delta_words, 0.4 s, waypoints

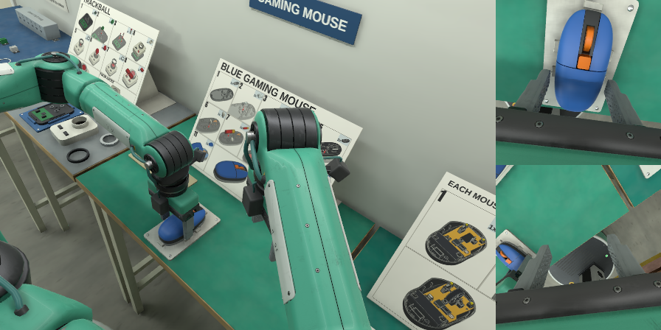R 66 477 356, -1 100 0, 34 1 -94, 71. L -117 643 499, 0 100 0, 75 0 -66, 70. Camera 1478, 5 67 74, 100 -7 0

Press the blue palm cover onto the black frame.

R down 1 away 1 tipaway 0 L left 1 up 26 away 1 tipaway 0 open 25
